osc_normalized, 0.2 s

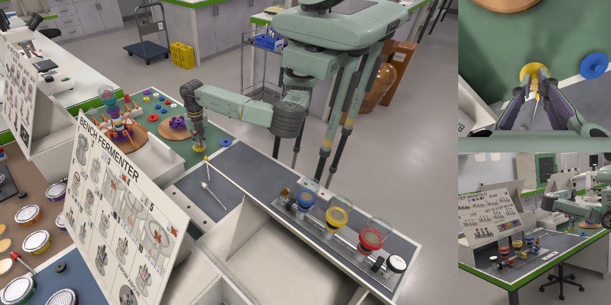R 618 -201 52, 0 0 -100, -91 42 0, 14. Base. Camera 1098 486 729, -52 -54 -66, -71 70 -2

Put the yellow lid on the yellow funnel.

[-0.005, 0.049, 0.052, 0.000, 0.000, -0.013, 0.86, 0.000, 0.000, 0.000]
